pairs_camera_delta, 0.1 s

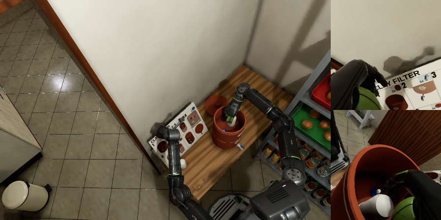R 435 48 1470, 12 47 87, -58 75 -32, 55, tips 15 12 124, 24 81 125, 6 81 125, -10 41 64, -22 39 58. L 13 147 1378, 25 39 89, 78 46 -42, 30, tips 15 -16 124, 15 -77 125, 7 -44 74, -10 -40 66, -21 -39 59. Base. Camera 1645, -13 -47 -88

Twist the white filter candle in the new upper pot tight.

R: position x=+0 y=+0 z=+0 rotation rx=-1.3 ry=-4.7 rz=-9.9 grip=-22 thumb thumb_x=+0 thumb_y=+12 thumb_z=+0 index index_x=+0 index_y=-12 index_z=+0 middle middle_x=+0 middle_y=-12 middle_z=+0 ring ring_x=+0 ring_y=-1 ring_z=+1 little little_x=+1 little_y=+0 little_z=+2 | L: position x=-1 y=+0 z=+0 grip=-1 thumb thumb_x=+0 thumb_y=+0 thumb_z=+0 index index_x=+0 index_y=+0 index_z=+0 middle middle_x=+0 middle_y=+0 middle_z=+0 ring ring_x=+0 ring_y=-1 ring_z=-1 little little_x=-1 little_y=+0 little_z=+0 | base forward=+0 left=+0 turn_left=+0.0
